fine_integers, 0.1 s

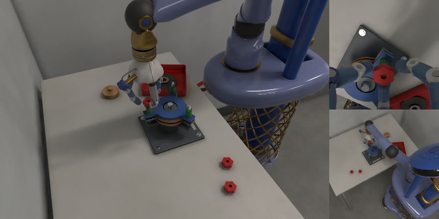R 525 209 146, 0 0 -100, 9 -100 0, 39, tips 0 -27 146, 24 13 146, -24 13 146. Camera 673 758 647, -25 -68 -69, -94 35 -1
52453,20912,14625,31382,1412,-44,3855,0,-2678,14561,2428,1335,14616,-2395,1318,14583

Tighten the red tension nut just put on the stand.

52450,20982,14617,29994,9280,-47,4087,0,-2804,14606,2404,1324,14613,-2483,1385,14680
